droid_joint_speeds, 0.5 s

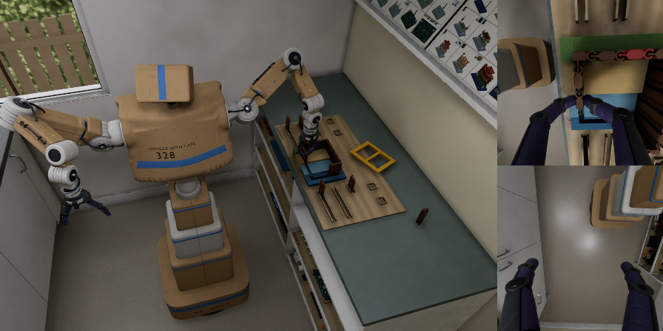R joints -8 133 17 136 -60 31 65, 254 -381 268, 0 0 -100, 0 100 0, 126, tips 0 -74 146, 0 74 147. L joints 49 133 -99 120 -42 5 -13, 8 586 100, 0 -1 -100, 1 100 -1, 5, tips 0 11 145, 0 -11 145. Torso joints 584. Base. Camera 1192 -22 1390, -67 18 -72, 27 96 -1

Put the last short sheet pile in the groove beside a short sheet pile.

[0.00, 0.00, 0.00, 0.00, 0.00, 0.00, 0.00, 0.00, 0.000, 0.000, 0.000, 0.000, 0.000, 0.000, 0.00, 0.00, 0.00, 0.00, 0.00, 0.00, 0.00, 0.79, 0.000, 0.059, 0.018, 0.000, -0.079, 0.031, 0.000, 0.000, 0.000, 0.000]
